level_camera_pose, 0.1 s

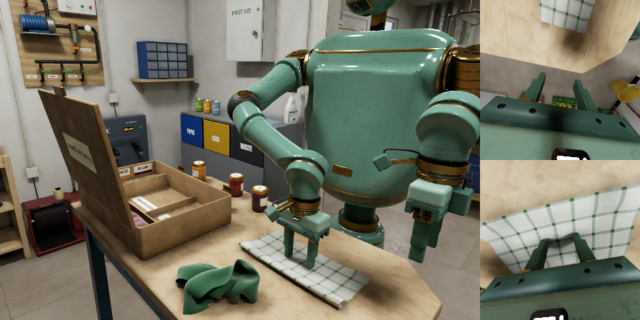R 142 421 608, 0 100 0, -68 0 73, 50. L 312 287 448, 0 100 -1, 74 0 68, 55. Base. Camera 438, 0 30 95, 100 -1 0
R535605402500600500432500573050 L578572362500600499574500568055 B500500500

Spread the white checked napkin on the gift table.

R535606402
